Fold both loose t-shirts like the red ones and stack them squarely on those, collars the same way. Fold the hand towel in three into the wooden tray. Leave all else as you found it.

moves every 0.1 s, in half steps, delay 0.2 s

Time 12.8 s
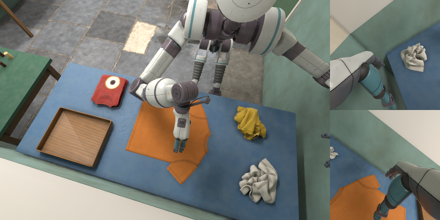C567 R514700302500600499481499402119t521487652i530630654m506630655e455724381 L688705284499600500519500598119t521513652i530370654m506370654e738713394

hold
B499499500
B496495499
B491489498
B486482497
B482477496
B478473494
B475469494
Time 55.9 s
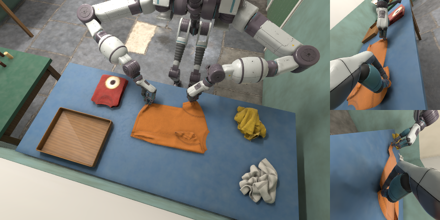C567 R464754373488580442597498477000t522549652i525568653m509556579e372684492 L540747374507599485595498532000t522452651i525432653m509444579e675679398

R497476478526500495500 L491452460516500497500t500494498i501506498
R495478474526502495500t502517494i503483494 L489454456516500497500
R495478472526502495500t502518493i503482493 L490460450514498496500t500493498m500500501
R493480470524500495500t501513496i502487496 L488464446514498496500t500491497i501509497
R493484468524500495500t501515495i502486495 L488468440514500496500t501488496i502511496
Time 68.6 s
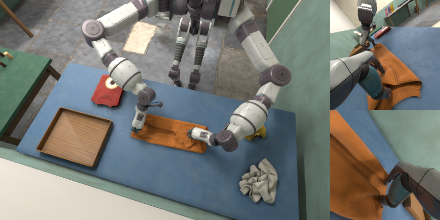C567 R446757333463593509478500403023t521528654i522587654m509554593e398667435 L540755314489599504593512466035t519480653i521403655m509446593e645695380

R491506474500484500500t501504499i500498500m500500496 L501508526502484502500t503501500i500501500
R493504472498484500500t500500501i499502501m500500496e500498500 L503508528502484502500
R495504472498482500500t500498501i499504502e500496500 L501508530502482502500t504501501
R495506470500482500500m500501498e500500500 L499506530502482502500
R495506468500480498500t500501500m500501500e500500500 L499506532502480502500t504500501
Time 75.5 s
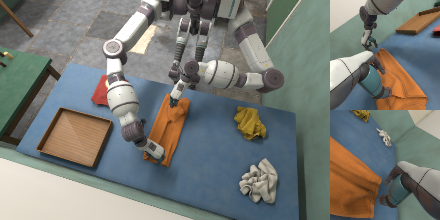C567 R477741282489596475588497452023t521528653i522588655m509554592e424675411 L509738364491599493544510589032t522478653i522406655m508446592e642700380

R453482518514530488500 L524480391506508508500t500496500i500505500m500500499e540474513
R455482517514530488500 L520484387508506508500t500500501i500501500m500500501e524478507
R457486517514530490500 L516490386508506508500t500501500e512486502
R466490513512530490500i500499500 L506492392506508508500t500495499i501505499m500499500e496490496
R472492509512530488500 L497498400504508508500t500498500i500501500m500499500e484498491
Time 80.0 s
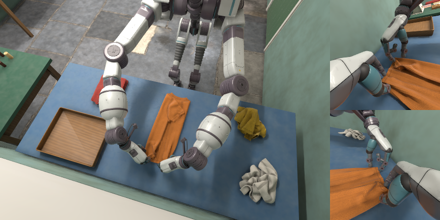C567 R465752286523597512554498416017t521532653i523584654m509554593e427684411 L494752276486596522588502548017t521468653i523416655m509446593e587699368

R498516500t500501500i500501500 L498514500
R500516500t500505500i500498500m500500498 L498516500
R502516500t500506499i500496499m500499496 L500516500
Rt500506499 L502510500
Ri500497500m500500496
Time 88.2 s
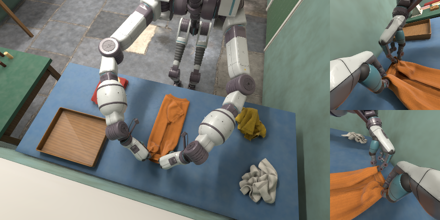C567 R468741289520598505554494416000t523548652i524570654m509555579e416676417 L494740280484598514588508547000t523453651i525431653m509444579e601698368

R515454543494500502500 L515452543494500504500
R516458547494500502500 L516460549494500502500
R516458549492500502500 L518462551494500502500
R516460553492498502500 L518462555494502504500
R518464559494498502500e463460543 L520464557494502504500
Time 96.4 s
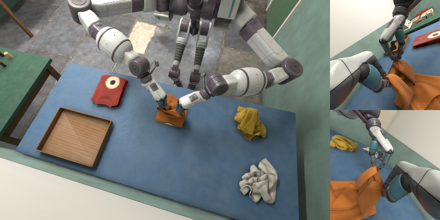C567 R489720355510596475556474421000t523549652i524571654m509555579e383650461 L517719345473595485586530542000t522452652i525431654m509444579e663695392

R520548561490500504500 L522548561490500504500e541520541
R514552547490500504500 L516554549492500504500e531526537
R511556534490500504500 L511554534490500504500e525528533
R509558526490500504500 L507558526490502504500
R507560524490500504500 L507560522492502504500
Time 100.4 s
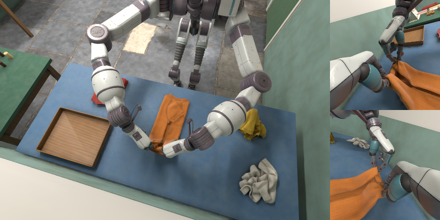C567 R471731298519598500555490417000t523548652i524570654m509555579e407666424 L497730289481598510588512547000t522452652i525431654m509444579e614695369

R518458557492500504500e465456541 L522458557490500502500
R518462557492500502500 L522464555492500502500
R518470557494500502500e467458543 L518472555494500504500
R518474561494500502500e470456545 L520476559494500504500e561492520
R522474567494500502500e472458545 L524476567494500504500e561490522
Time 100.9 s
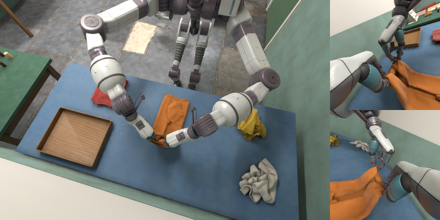C567 R475723311516598493554485417000t523548652i524570654m509555579e399656435 L502721302480598502587517546000t522452652i525431654m509444579e629693373

R524476573494500502500e472462545 L526474573494500504500e561490524
R526480575492498502500e477462543 L525482577494500502500
R526484575492498502500 L525488577494502502500
R523488577494500502500 L527492577494502502500
R525496581494500504500 L527496579494500504500
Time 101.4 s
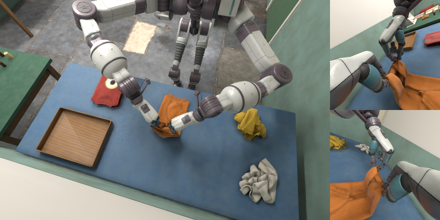C567 R481717329514598486555480419000t523549652i524570654m509555579e392645447 L508716320477597495586522545000t523452652i525431654m509444579e645691379

R527500583494500504500e479482543 L529500581494500504500
R527506583494500502500e477498541 L529504581494502502500
R527506581492498502500e475512541 L529508581494502502500
R523514577492498504500e475524537 L525512577492500504500
R522518573492500504500e479530531 L524520571492500504500
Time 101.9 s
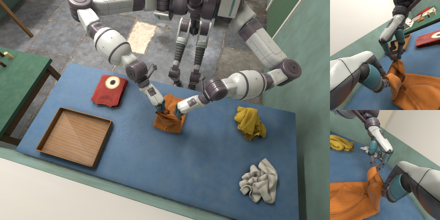C567 R487717350511597479555476420000t523549652i524571654m509555579e385643458 L515716340475596488586528543000t523452652i525431654m509444579e660692388

R522530565490500504500 L522530563490502504500
R520548561488500504500 L522546559488502504500
R516562555486500506500 L520562553486500504500e541524543
R514568549486498506500 L516566547486500506500
R513566538488498504500 L513566538488500506500
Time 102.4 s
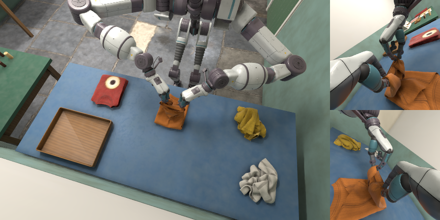C567 R492726366507595469556470423000t523549652i524571654m509555579e380657465 L521726355472593478585535540000t523452652i525431654m509444579e671697399

R511566530490500504500 L511566532490502504500
R507564522490500504500e496558506 L509564524492502504500
R505564520492500502500 L507564518492500504500
R505560518492500502500 L505560518492500502500
R505554516492500502500 L503552516494500502500
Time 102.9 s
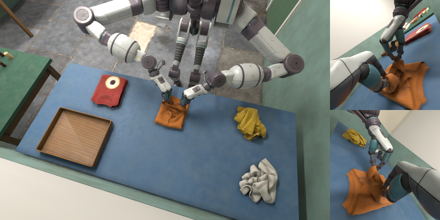C567 R495743373505592460558465426000t523549652i524571654m509555579e378673467 L523742362468590470583542536000t523452652i525431654m509444579e676706408

R504534510 L502532510496500502500
L502514504
hold
hold
hold
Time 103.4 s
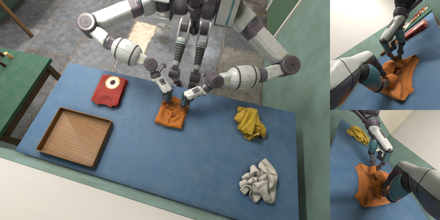C567 R495750375504590457558463428000t523549652i524571654m509555579e378681468 L524749365467588467583544535000t523452652i525431654m509444579e677711411

R500500504494500504500 L502500502494500502500
R502500508486500506500 L502498506486500506500
R504498510480500507500 L504498512480500507500
R504498510478500507500 L504498512478500507500e513524530
R504500512476500507500 L504500512476500507500e513526534
R506502514476500507500 L504500512476500509500
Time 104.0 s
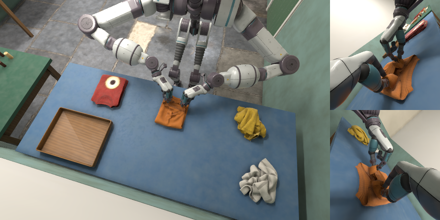C567 R496749376500585447560457432000t523549652i524571654m509555579e378686471 L525749366464582457581551529000t523452652i525431654m509444579e679715416

R504500512474500509500e502534514 L504500514476500509500
R504500512474500509500e502532512 L504500514474500509500
R504500512476500509500 L504500512474500507500
R504502512478500507500 L504502510476500507500
R504500510478500507500 L502500508478500507500
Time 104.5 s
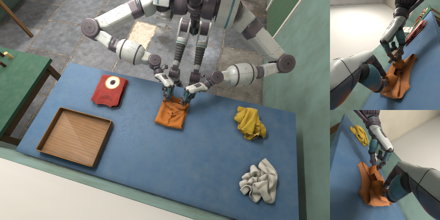C567 R496748379494571430563448442000t522549652i524571654m509555579e378695474 L525748368458569440577561517000t523452652i525431654m509444579e681724427

R502502508480500507500t501517494i503483494 L502502508482500507500
R502502506t501512496i502488496m500501499 L502500506488500506500t501486495i503515494m500500502
Rt501509497i502490497 Lt500497499i501504498m500501504
Rt500504499i501493498m500500502 L500500502t499509501i499493501m500501512
R500500500t499496501i500501500m500498508 Lt498511502i498491501m500500508
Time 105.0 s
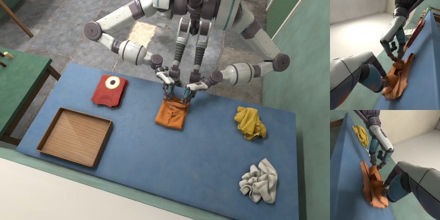C567 R497748380492561421566444449000t522549652i524571654m509556578e379700477 L526747370455558432574567508000t523452652i525430654m509444581e682732436

Rt499490501i499506500m500498512 Lt499511501i498491501m500500504
Rt499490501i499507501m500499507 Lt500505501i499496501m500500503
Rt500492501i499506501m500500503 Lt500501500i500499500m500500503
Ri500502501m500500503 Lt500501500i500499500
R500500502t500496500i499504500m500500503 Lt500503500i500496500m500500502
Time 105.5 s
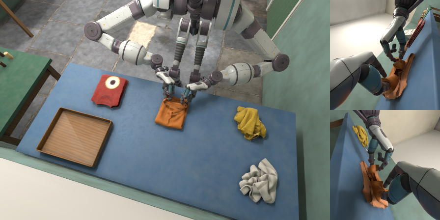C567 R497748380492561421566444449007t521539653i524578655m509554588e379700477 L526748370455558432574567508009t521463653i523421655m509445590e682732436

Rt500496500i499504500 L500500502
Rm500500502 Lm500501501
Rm500500502
hold
hold
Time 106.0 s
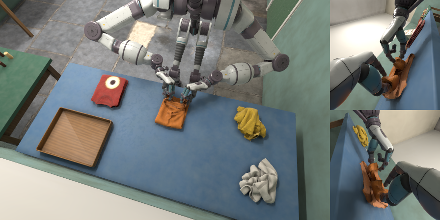C567 R497748380492561421566444449013t521534653i523582655m509554592e379700477 L526748370455558432574567508014t521466653i523418655m509446593e682732436

R502500500t500496500i500504500 Lt500504500i499497499
R502500502t500495500i499505500 Lt500505500i499496499
hold
hold
hold
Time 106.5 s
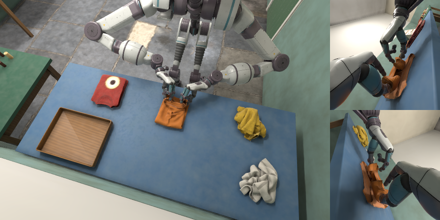C567 R497748381491561421566444449020t521530653i522586655m509554593e379700477 L526748370455558432574567508019t521470653i523414654m509446593e682732436

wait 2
R498500500 L502500500
R492496504 L510496500
R484492509 L518492499
R480488511 L522490497
R480488511e487482526 L522490497
R480490511e489480524 L522490497
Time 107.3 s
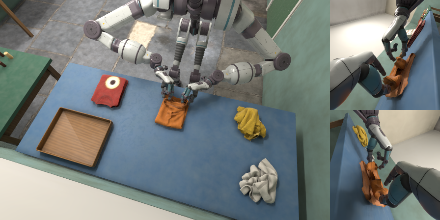C567 R494747382491561421566444449021t521529653i522587655m509554593e377699481 L529746370455558432574567508020t521471653i522414654m509446593e684729437

R480490507 L522490495502500500500
R480482495508500496500 L513482482508500496500
R483472479516500495500 L503474474516498495500
R481462469522500493500 L497464462520498493500
R479460465524500493500 L497462460522500491500e494440438
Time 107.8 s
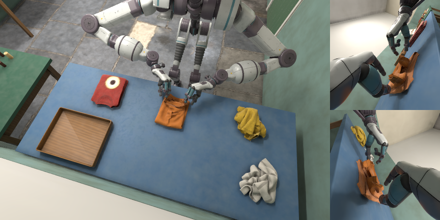C567 R490743382493565425565445447021t521529653i522587655m509554593e375692485 L533742367456562435575565512020t521471653i522414654m509446593e687721434

R477456465524500491500 L497458460524500491500e492444442
R477456465526500491500 L495458462526500491500e488450446
R479462463528500491500 L493464460528500491500e484450445
R483472461528502489500 L493472460528500491500e482452447
R489484462526508487500 L493484462528496493500e480466453
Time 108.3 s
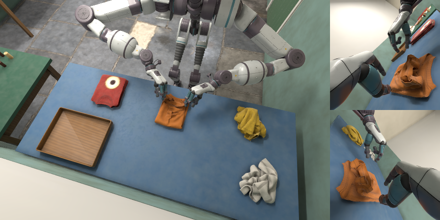C567 R484733374498580441561454436021t521529653i522587655m509554593e373676483 L532733358462578450580555525020t521471653i522414654m509446593e685707419

R491492464524514487500 L491492466526490495500e475484459
R493498464522518487500 L489498468526486497500
R493500464520520487500 L489500470526482497500
R493504464521520485500e513480462 L487502472526482499500
R493504466521520485500i500499500e513478464 L485502471526482499500
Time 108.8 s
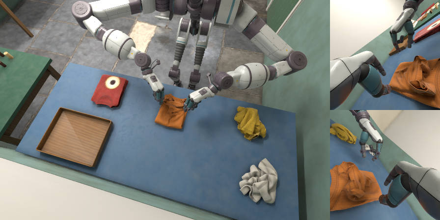C567 R482732365503591459548463420021t521529653i522587655m509554593e376669474 L530732350469589467579543544020t521471653i522414654m509446593e678703408

R493504468520520487500e513484466 L483504471526482497500
R493502468520520487500 L483502473524482497500
R493506468520520487500 L483506475524482497500
R493506470520520487500t500501500 L483506475524482497500
R493506470520520487500 L483506475524482497500
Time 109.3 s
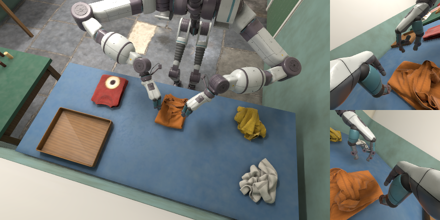C567 R481733358509596475528474408021t521529653i522586655m509554593e379665465 L526733344474595484571530564020t521471653i522414654m509446593e669706400

R493506470518518487500 L485506477524482497500
R493506472518518487500 L485506477522484499500
R495506474518518489500e511488476 L485504477522484499500t500499500
R495504474516516489500e513488474 L487504480520484497500i500501500
R495504474514516488500e513490476 L487504480518486497500e467500475
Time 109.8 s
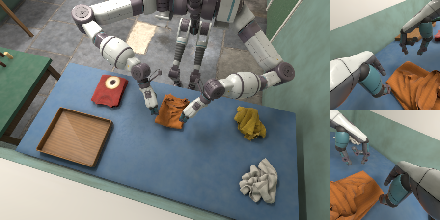C567 R479735351518598490510488401020t521530653i522586655m509554593e382663459 L522735338477597501561513578020t521470653i522414654m509446593e659707393

R493508476516514491500e511498478 L489508482518488499500e471498479
R495498476512514490500e509494484 L489496480516488499500
R496506490508508494500 L494506492510492498500
hold
hold
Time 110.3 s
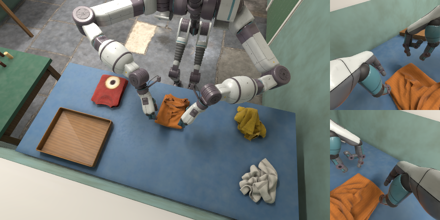C567 R479736346526597499498500400020t521530653i522586655m509554593e385662454 L519735335478597514552500585019t521470653i523414654m509446593e652707388

L502500500500500500500
hold
hold
R504516492504502500500 L492516496502500498500
R508532488506502500500t500499500 L486530492504498498500t500501500i500499500
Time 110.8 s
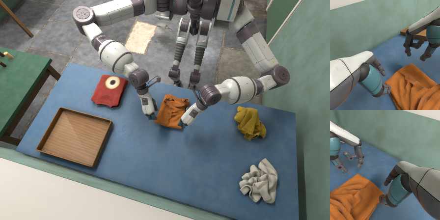C567 R478736346526597499498500400020t521530653i522586655m509554593e385662454 L519736335478597514552500586019t521470653i523414654m509446593e652707388

R511544482508504500500 L480542485506496496500
R509544480506504500500 L481542483506496496500
R511542482506504500500i500501500 L480540485504496496500
R508538486506502500500e515510476 L484536489504498498500
R508530492e513506480 L490530494502498498500
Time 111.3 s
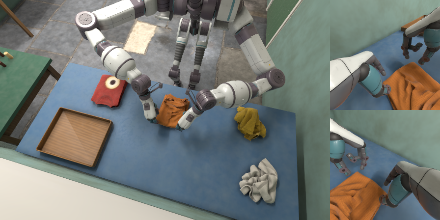C567 R481745342526596504495506400021t521529653i522586655m509554593e388666447 L515745331480596518550494587020t521471653i523414654m509446593e646711386

R502524496 L498524498
R500522500 L500524502
R500518500 L500518500
R500522502 L500522500
R500522500 L498522500
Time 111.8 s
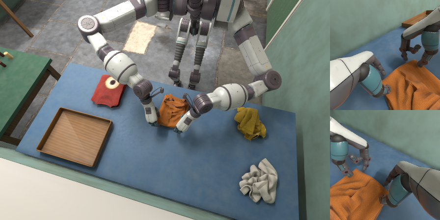C567 R481752341526596506495507400021t521529653i522587655m509554593e390668444 L514751331481596519549493587020t521471653i523414654m509446593e644714386

R500520500 L498522500e502502504
R500520500 L500520502
R500514500 L502512500
hold
Lt500501500
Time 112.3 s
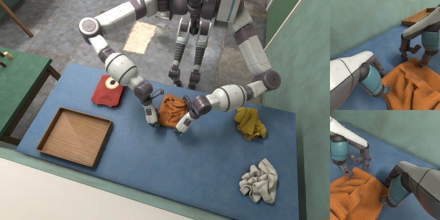C567 R482756341526596506495507400021t521529653i522587655m509554593e391671444 L514756331481596518549493587020t521470653i523414654m509446593e644715387

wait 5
Lt500501500
hold
hold
R500504502 L500504502
R500504504i500498500 L502504504t500498500i500502500
R500504506t500504500i501494499m500500499 L504504506t500497500
R500504506t500501500i500497499m500501500 L504504506t499500500i500499500
R500504506t500503500i501496500m500501500 L502504506t499498500i500502500
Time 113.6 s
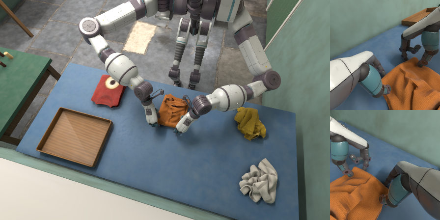C567 R482756342526596506495508400020t522530653i522586655m509554593e390671444 L514756331481596519549493587019t522469653i523414654m509446593e645715387

R500504506t499503500i500496500 L502504504t499497500i500504500
R500504506 L502504504i500504500
R502504506t499503500i500495500m500499500 L504504504i500504500
Rt499503500 L504504504t500498500i501504500
R500504506i501495500 L504504504
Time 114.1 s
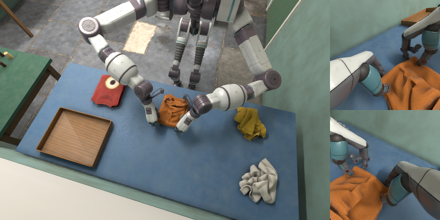C567 R482756343526596506495507400012t522536653i523580655m509555593e390671445 L515756332481596518549493587012t521465653i523418655m509446593e645715387

R500504506t500503501i501495500 L504504504t500498501i501504500
R500506506i501494500 L504504504t500496501i500504500
R500506506t499503501i500495500 L504504506t500493501i500504500
Rt499505500 Lt499497500i500505500
Rt500505499i501493498 Lt499496500i500505500
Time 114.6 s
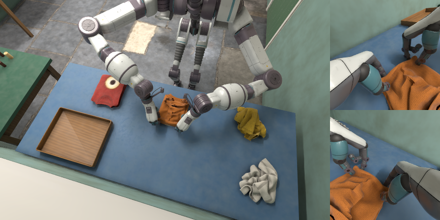C567 R482756344526596506495507400004t522540653i524575656m509554593e389671446 L515755334481596518549493587005t522460653i524422655m509446593e646715388

Rt501513496i503484495m500500497 Lt500496500i501506500
R500506500500502500500t501522492i504476491m500499496 Li501507500
R500506500t502524491i504475490 Lt499495500i501507500
Rm500500496 Lt499498499i501509499
Rm500500496 Li501510498
